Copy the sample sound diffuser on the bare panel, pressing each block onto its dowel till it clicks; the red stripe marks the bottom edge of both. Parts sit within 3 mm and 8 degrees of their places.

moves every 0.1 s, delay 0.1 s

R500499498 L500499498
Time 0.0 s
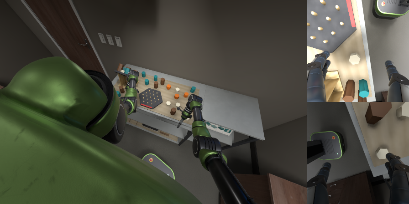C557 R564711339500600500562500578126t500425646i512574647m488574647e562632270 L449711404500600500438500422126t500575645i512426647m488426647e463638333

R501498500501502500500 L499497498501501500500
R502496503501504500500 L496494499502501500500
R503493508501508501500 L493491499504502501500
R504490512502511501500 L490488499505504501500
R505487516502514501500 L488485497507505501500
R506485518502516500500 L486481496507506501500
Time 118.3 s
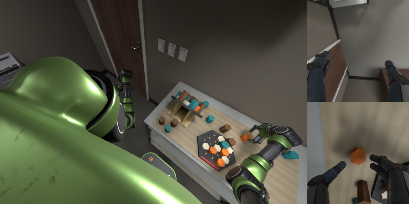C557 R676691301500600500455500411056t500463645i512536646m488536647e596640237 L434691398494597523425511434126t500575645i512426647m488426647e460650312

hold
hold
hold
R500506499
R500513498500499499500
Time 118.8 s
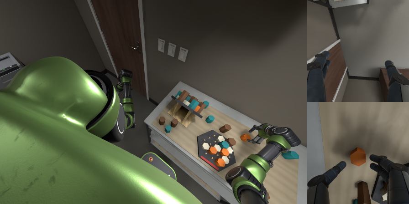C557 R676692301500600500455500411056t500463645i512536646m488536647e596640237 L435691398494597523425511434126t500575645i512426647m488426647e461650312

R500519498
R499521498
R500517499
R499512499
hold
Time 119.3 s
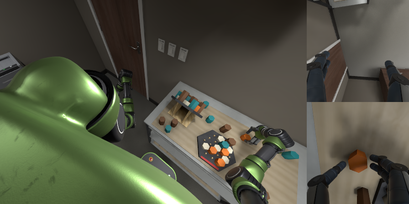C557 R676699301501600500456501410056t500463645i512536646m488536647e596641237 L435691399494597523425511434126t500575645i512426647m488426647e461650312

hold
hold
R500500499
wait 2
Rt500505500i500495500m500495500
R500500499
R500501499t500505500i500495500m500495500
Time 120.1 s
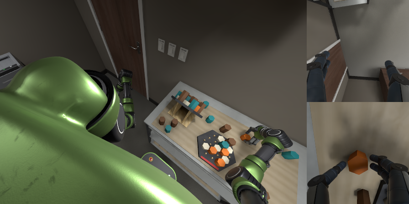C557 R676700301501600500456501410054t500464645i512535646m488535647e596641237 L435691398494597523425511434126t500575645i512426647m488426647e461650312

R499501499500500501500t500505500i500495500m500495500
Rt500505500i500495500m500495500
R499497499t500505500i500495500m500495500
R498490499t500501500i500499500m500499500
R494480499500499500500t500511497i500492498m500492498
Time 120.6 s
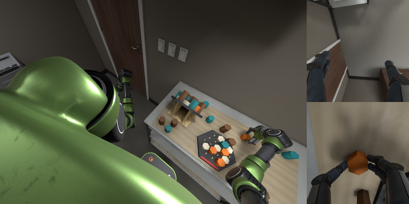C557 R676701301500600500456500410041t500470646i512529647m488529647e596640237 L435691398494597523425511434126t500575645i512426647m488426647e461650312

R484472498500498500500t500522492i500484495m500483495
R472466498500496500500t500529488i500478493m500477492
R461462499499495500500i500478493
R454459499499494500500i500477492m500476492
R450457499499494501500
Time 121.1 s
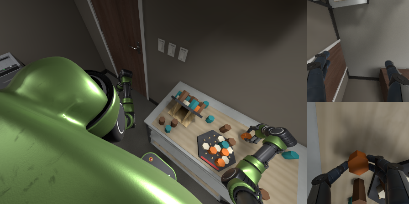C557 R671692301500600500458500409038t500473644i512528646m488528647e591644235 L434691398494597523425511434126t500575645i512426647m488426647e460650312

R448457498499494501500
R445463498499493501500
R441472498499493501500
R437483499499492501500
R434492499499492501500
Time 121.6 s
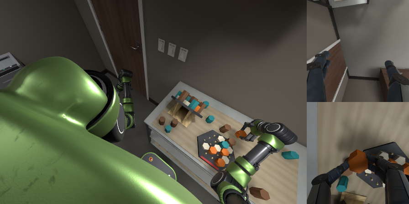C557 R648675300501600499467499405037t500473644i512528646m488528647e581649232 L435691399494597523425511434126t500575645i512426647m488426647e461650312

R433500499499491501500
R434506498499492501500
R438518498499492501500
R444528498499493501500
R454534498500494501500
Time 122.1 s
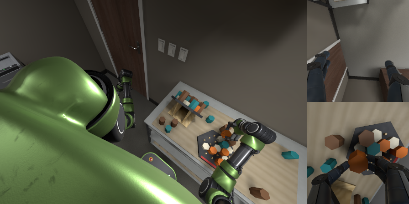C557 R622675301500600498478498402037t500473644i512528646m488528647e567654225 L435691399494597523425511434126t500575645i512426647m488426647e461650313

R465533498500496501500
R477529498500497501500
R486524499
R493518499
R496512499
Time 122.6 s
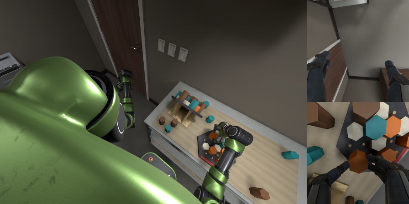C557 R609686300500600497484497401037t500473644i512528646m488528647e559657217 L435691399494597523425511434126t500575645i512426647m488426647e461650313

R499506499
hold
hold
hold
hold
R500497499500500501500
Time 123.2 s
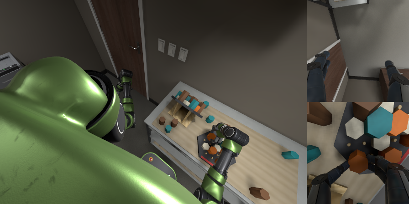C557 R607691301499600497485497401037t500473644i512528646m488528647e558657216 L435691399494597523425511434126t500575645i512426647m488426647e461650313

R501494499500499502500
R501494499
hold
hold
hold
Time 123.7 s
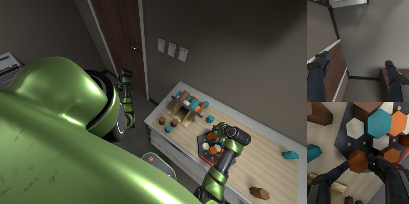C557 R607689301498600497485497401037t500473644i512528646m488528647e558657217 L435691399494597523425511434126t500575645i512426647m488426647e461650313

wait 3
R500501498t500526491i500476493
R500503498
R500508498
R500513498
R500516499
R500517499
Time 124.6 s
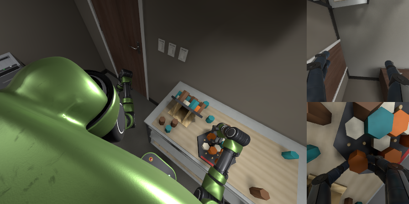C557 R607691300498600497485497401037t500473644i512528646m488528646e558657216 L435691399494597523425511434126t500575645i512426647m488426647e461650313

R500512499
hold
hold
hold
hold
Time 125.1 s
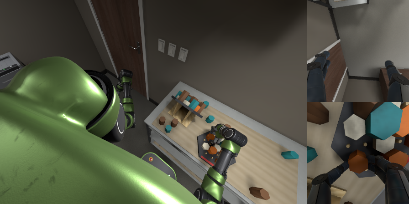C557 R608695301498600497485497401037t500473644i512528646m488528646e558657216 L435691399494597523425511434126t500575645i512426647m488426647e461650313

R500501499t500514496i500488497m500487497
R500498499t500499500i500499500m500499500
R500490499t500498500i500501500m500501500
R501481502t500497500i500502500m500502500
R504474514501500499500t500497500i500503500m500503500
R508474528501499499500t500494500i500506500m500506500
R513480543501498499500t500494501
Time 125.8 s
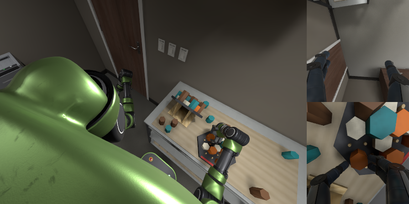C557 R608692301498600497485497401043t500470645i512530647m488530647e559656217 L435691399494597523425511435126t500575645i512426647m488426647e461650313

R517485554501498499500
R519488560502498499500t500497501
R519489562502498499500
R517491555502498499500t500499500
R514493546502498499500
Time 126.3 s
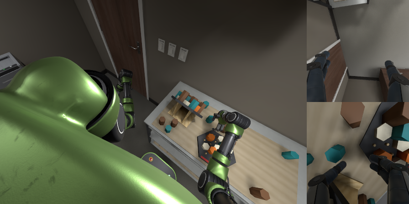C557 R614684323499600498488498401055t500463646i512536647m488536647e569651235 L435691399494597523425511434126t500575645i512426647m488426647e461650312

R510499533
R507504522
R504508512
R502508505
R501505501501499500500
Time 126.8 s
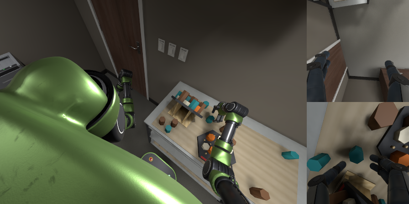C557 R618684337500600499490499401056t500463646i512536647m488536647e574646246 L435691398494597523425511434126t500575645i512426647m488426647e461650312

hold
R500501499
hold
hold
hold
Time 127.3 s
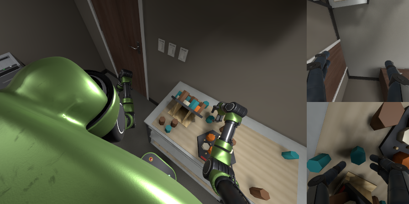C557 R619686338500600500490500400056t500463646i512536647m488536647e574646246 L435691398494597523425511434126t500575645i512426647m488426647e461650312

R500506498
R500513498500499500500
R500519498
R501520498
R501517499
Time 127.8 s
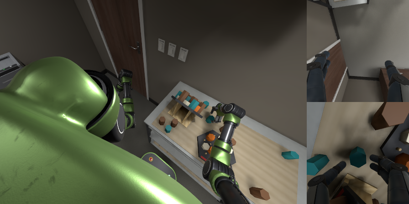C557 R619690338500600500491500400056t500463646i512536647m488536647e574646246 L435691398494597523425511434126t500575645i512426647m488426647e461650312

R500512499
R500506499
hold
hold
hold
R500500498t500505500i500495500m500495500
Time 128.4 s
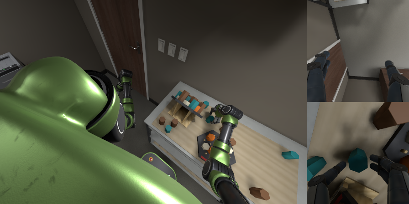C557 R619694338500600500491500400056t500463646i512536647m488536647e574646245 L435691398494597523425511434126t500575645i512426647m488426647e461650312

hold
R500501498t500505500i500495500m500495500
R500501499t500505500i500495500m500495500
Rt500505500i500495500m500495500
R500498498t500505500i500495500m500495500
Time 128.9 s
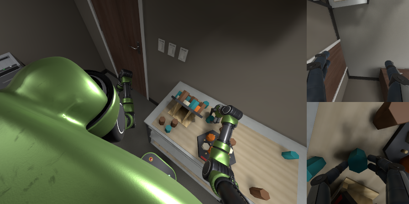C557 R619695337500600500491500400043t500469646i512530647m488530647e574646245 L435691398494597523425511434126t500575645i512426647m488426647e461650312

R500489496t500501500i500499500m500499500
R498480492t500511497i500492498m500491498
R495472480500501500500t500522492i500484495m500483495
R492469467t500529487i500477492m500477492
R489466455499502500500t500528489
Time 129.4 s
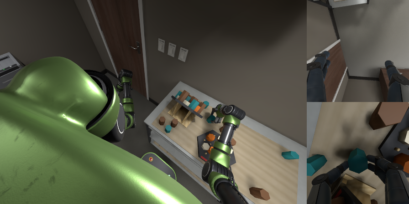C557 R618689334500600500491500400038t500473645i512528646m488528647e573647243 L435691398494597523425511434126t500575645i512426647m488426647e461650312

R487465447499502500500i500476492m500476492
R484468441498502500500
R483474437498502501500
R482481433498503501500
R483487433498503501500
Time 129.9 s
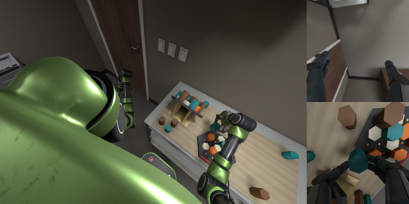C557 R612677313500600499488499401037t500474644i512528646m488528647e567653230 L435691399494597523425511434126t500575645i512426647m488426647e461650312

R484492439
R486496448498502500500
R490502461
R493507473
R497509485
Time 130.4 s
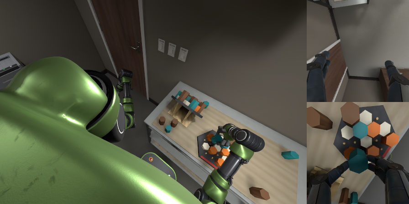C557 R606674292500600498485498401037t500474644i512528646m488528647e558657215 L435691399494597523425511434126t500575645i512426647m488426647e461650313

R499509492
hold
hold
hold
hold
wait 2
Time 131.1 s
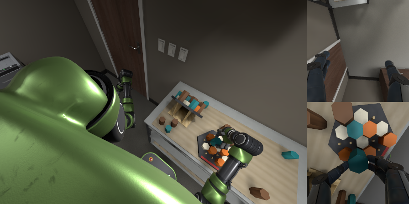C557 R606677289500600497485497401037t500474644i512528646m488528647e555657211 L435691399494597523425511434126t500575645i512426647m488426647e461650313

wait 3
R499501499500500501500
R499503499
R499507499
R500510499500501501500
R500509499
hold
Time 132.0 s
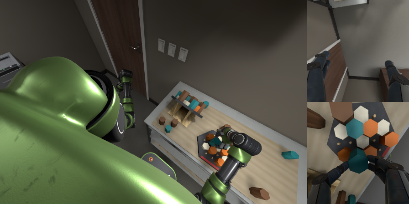C557 R606680289499600497485497401037t500474644i512528646m488528647e555657211 L435691399494597523425511434126t500575645i512426647m488426647e461650313

hold
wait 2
R500503499
R500508500
R500513500
R500515499
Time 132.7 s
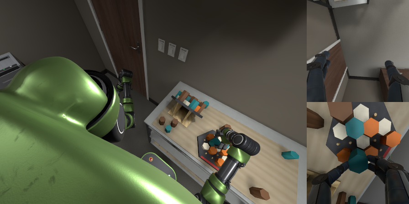C557 R606681290499600497484497401037t500474644i512528646m488528647e554657211 L435691399494597523425511434126t500575645i512426647m488426647e461650313

R500517498
R500518498
R500519498
R500517498
R500512498
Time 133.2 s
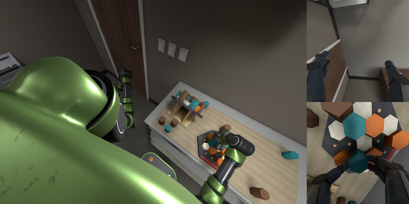C557 R606688290499600497484496401037t500474644i512528646m488528647e553657209 L435691399494597523425511434126t500575645i512426647m488426647e461650313

Rt500526491m500475491
hold
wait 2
R500501499t500513496i500487497m500487497
R500498499t500499500i500499500m500499500
R500489499t500499500i500501500m500501500
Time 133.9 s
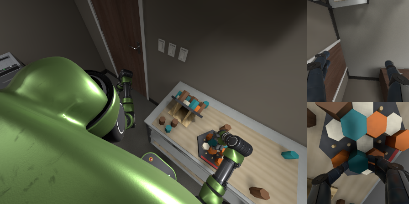C557 R606691290499600497484497401037t500473644i512528646m488528646e553657208 L435691399494597523425511434126t500575645i512426647m488426647e461650313

R496480500500499500500t500498500i500503500m500502500
R483475502500495498500t500497500i500503500m500503500
R467477504500490495500t500493500i500506500m500506500
R449484508500485493500t500493501i500505500
R438489513501481491500
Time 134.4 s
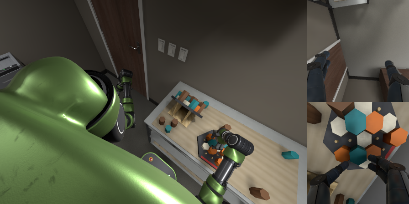C557 R601684290501600497489497401047t500468645i512533647m488532647e552657208 L435691399494597523425511434126t500575645i512426647m488426647e461650313

R433493518501479490500
R433495523502478490500t500499500
R434496528503478490500
R436496532504478491500
R439496536504478491500
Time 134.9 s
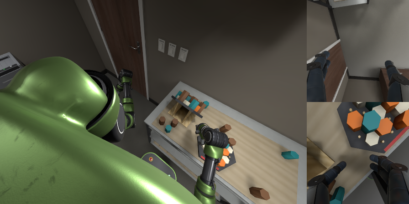C557 R576681298516599500516498401055t500463645i512536647m488536647e551657203 L435691399494597523425511434126t500575645i512426647m488426647e461650313

R442496540505478491500
R445496544505478491500
R449496547506478492500
R457497545506480493500
R465498539505483494500
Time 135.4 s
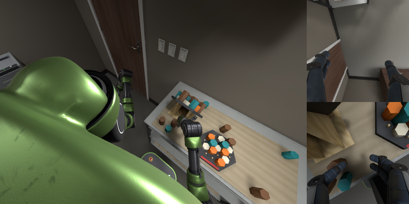C557 R553680315527595512545499411055t500463645i512536647m488536647e552657212 L435691399494597523425511434126t500575645i512426647m488426647e461650313

R476503529504488496500
R484507520503492498500
R491509511
R496509505
R499506501501499500500
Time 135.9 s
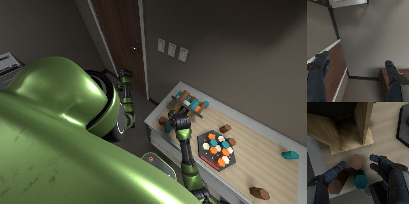C557 R543681328530593522559500420055t500463645i512536647m488536647e550656220 L435691399494597523425511434126t500575645i512426647m488426647e461650312

hold
hold
hold
R500506499
R500513499500499500500
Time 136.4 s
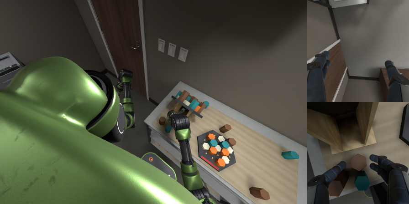C557 R543683328530593523560500420055t500463645i512536647m488536647e550656220 L435691399494597523425511434126t500575645i512426647m488426647e461650313

R501519498
R501521498
R500517498
R500513498
hold
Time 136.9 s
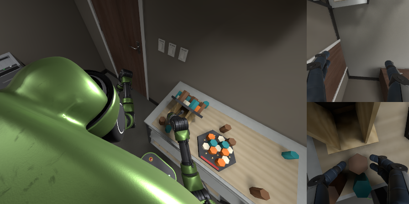C557 R543690328530593523561500421055t500463645i512536647m488536647e550657218 L435691399494597523425511434126t500575645i512426647m488426647e461650313

hold
R500500499
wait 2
R500500499t500505500i500495500m500495500
hold
R500501499t500505500i500495500m500495500
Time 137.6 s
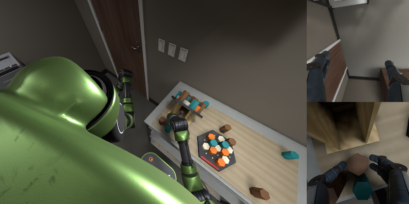C557 R543691328530593523561500421051t500465645i512534647m488534647e550657218 L435691399494597523425511434126t500575645i512426647m488426647e461650313

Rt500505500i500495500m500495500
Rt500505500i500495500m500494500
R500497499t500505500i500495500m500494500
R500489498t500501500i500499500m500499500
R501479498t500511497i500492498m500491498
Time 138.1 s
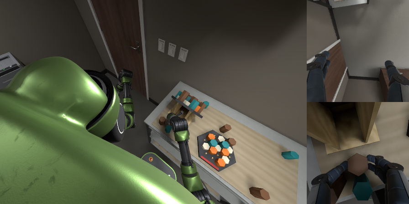C557 R543692328530593523561500421041t500470646i512529647m488529647e550657218 L435691399494597523425511434126t500575645i512426647m488426647e461650313

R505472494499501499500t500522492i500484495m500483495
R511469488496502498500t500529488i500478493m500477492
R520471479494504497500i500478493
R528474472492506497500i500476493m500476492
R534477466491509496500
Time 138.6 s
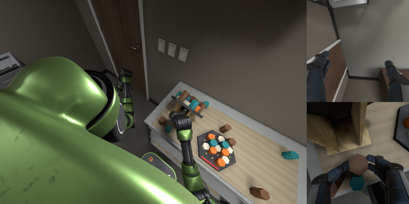C557 R547681324532593518559496419037t500473644i512528646m488528647e550657219 L435691399494597523425511434126t500575645i512426647m488426647e461650312

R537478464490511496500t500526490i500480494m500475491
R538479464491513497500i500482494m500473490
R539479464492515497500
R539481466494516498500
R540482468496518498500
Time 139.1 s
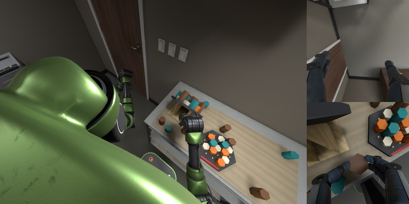C557 R560673312537593504547485413034t500475644i512524646m488529647e551657217 L435691399494597523425511434126t500575645i512426647m488426647e461650313

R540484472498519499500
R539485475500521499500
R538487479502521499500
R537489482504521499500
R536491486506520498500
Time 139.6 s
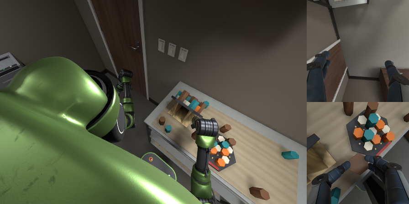C557 R577667300537592491519483403035t500475644i512524646m488529647e553657215 L435691399494597523425511434126t500575645i512426647m488426647e461650313

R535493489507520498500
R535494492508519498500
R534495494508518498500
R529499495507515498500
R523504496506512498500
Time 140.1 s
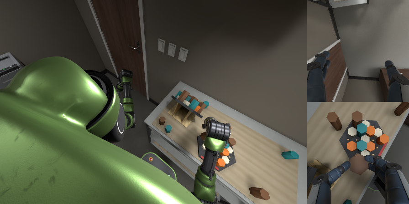C557 R590664297536593490495491401035t500475644i512524646m488529647e553657214 L435691399494597523425511434126t500575645i512426647m488426647e461650313

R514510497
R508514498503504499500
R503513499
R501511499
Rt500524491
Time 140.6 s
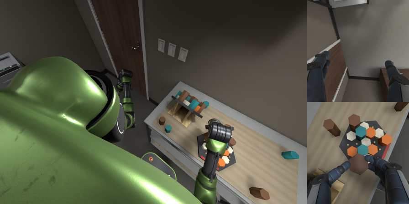C557 R596668297536593491483497401035t500475644i512524646m488529647e553657211 L435691399494597523425511434126t500575645i512426647m488426647e461650313

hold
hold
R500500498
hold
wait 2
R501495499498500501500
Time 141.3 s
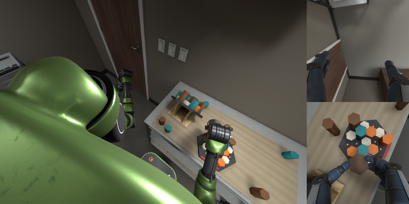C557 R596670297536593492484498401035t500475644i512524646m488529647e553657210 L435691399494597523425511434126t500575645i512426647m488426647e461650313

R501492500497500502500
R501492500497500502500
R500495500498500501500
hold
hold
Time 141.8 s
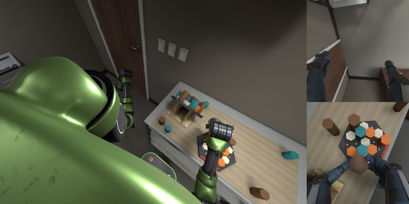C557 R596668297535593489484494402035t500475644i512524646m488529647e553657213 L435691399494597523425511434126t500575645i512426647m488426647e461650313

R500499498
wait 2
R500501499501500501500
R500503499501500503500
R500508498
R501512498
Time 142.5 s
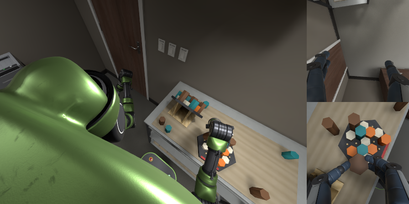C557 R596668297533594489484494401035t500475644i512524646m488529647e554657213 L435691399494597523425511434126t500575645i512426647m488426647e461650313

R500518498
R500521498
R500523499
R501524499
R501524499501500500500t500524492m500472489
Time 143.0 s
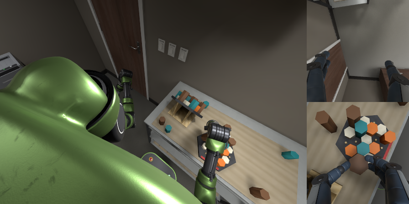C557 R596675297532594489484494402035t500475644i512524646m488529647e553657210 L435691399494597523425511434126t500575645i512426647m488426647e461650313

R501524498
R500522498
R500520498
R500520498t500526490i500481494m500476493
R501520498
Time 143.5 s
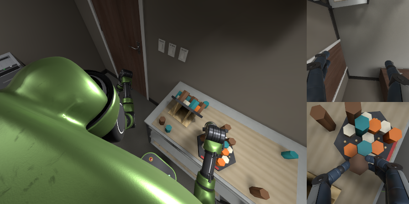C557 R597681298534594490484495401035t500474644i512525645m488528646e553657208 L435691399495597523425512434126t500575645i512426647m488426647e462650313

hold
hold
hold
hold
R502510497
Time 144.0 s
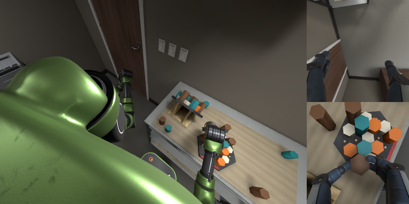C557 R598682298534593490484495401035t500477642i512527644m488531647e553657209 L436691399495597523425512435126t500575645i512426647m488426647e462650314

R502500497
R502486498
R502473498
R500464498
R499463497
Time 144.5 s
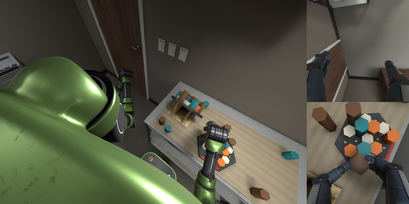C557 R597677297532594489484495401035t500477643i512526646m488531647e552657208 L435691399494597523425511434126t500575645i512426647m488426647e461650312

R498470497
R499478498
R500486499
R501492500
hold
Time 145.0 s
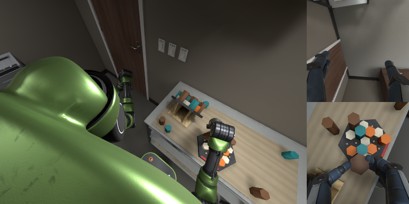C557 R597667297533594490484495401035t500477643i512526646m488531647e554657213 L435691399494597523425511434126t500575645i512426647m488426647e461650313

hold
R500499498
hold
hold
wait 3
R500501500499501497500
